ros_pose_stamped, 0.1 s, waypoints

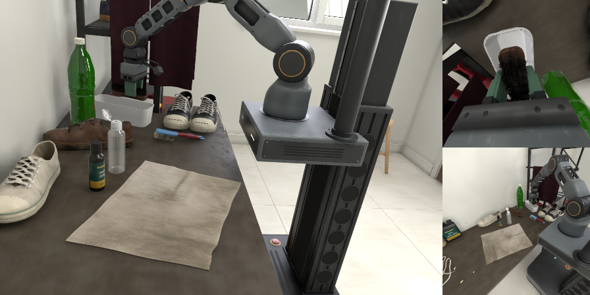R 550 -228 123, 1 0 -100, 37 93 1, 37. Camera 427 1039 498, -16 -90 -41, -99 12 12
pose: {position: {x: 0.5496, y: -0.2282, z: 0.1230}, orientation: {x: 0.188, y: 0.982, z: 0.003, w: 0.004}}
gripper: {position: 0.0369}

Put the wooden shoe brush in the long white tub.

pose: {position: {x: 0.5498, y: -0.2300, z: 0.1039}, orientation: {x: 0.185, y: 0.983, z: 0.000, w: 0.002}}
gripper: {position: 0.0291}
